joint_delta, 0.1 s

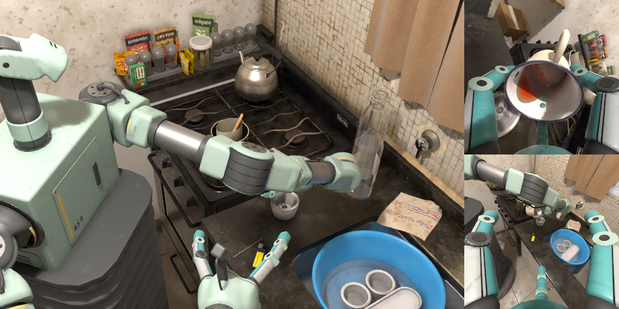R joints 61 38 -26 105 -91 95 -130, 461 -91 379, -6 94 -33, 95 -5 -31, 142, tips 0 -82 147, 71 41 147, -71 41 147. L joints 90 -16 119 68 -117 -112 -23, 402 379 116, -80 29 -53, -48 23 85, 92, tips 0 57 147, 44 -24 146, -48 -25 147. Torso joints 456. Camera 591 -574 1072, -22 71 -67, 96 29 0

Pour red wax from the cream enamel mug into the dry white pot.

R500500501501500500501500 L477518511432506413584485t499476498i473516493m532522491
